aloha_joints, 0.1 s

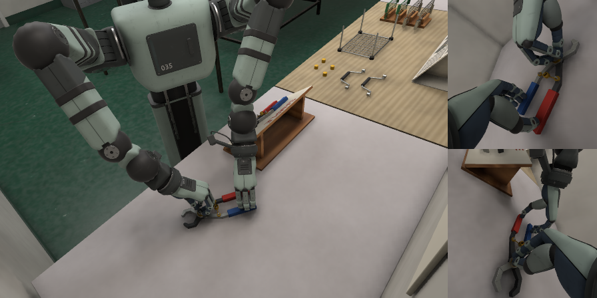R joints 124 15 13 104 -17 -10 -71, 486 -95 31, 0 0 -100, 36 93 0, 0, tips 10 30 104, 18 37 104, 4 48 104, -11 50 103. L joints 121 1 33 106 20 19 -16, 509 15 26, 1 0 -100, -91 41 0, 42, tips 12 -12 104, 18 -66 105, 3 -67 105, -10 -67 102. Torso joints 730. Base. Camera 966 -157 675, -69 21 -69, 39 92 -11
[2.114, 0.017, 0.578, 1.850, 0.351, 0.324, -0.280, 0.52, 0.012, -0.012, 0.104, 0.018, -0.066, 0.105, 0.003, -0.067, 0.105, -0.010, -0.067, 0.102, 2.162, 0.256, 0.221, 1.817, -0.298, -0.174, -1.243, 0.00, 0.010, 0.030, 0.104, 0.018, 0.037, 0.104, 0.004, 0.048, 0.104, -0.011, 0.050, 0.103, 0.730, 0.000, 0.000, 0.000]

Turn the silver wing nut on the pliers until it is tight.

[2.091, 0.011, 0.570, 1.839, 0.350, 0.319, -0.283, 0.51, 0.012, -0.013, 0.104, 0.017, -0.066, 0.105, 0.003, -0.068, 0.105, -0.010, -0.067, 0.102, 2.172, 0.270, 0.253, 1.858, -0.234, -0.079, -1.157, 0.00, 0.018, 0.059, 0.090, 0.016, 0.027, 0.099, 0.004, 0.043, 0.103, -0.010, 0.041, 0.100, 0.729, 0.000, 0.000, 0.000]
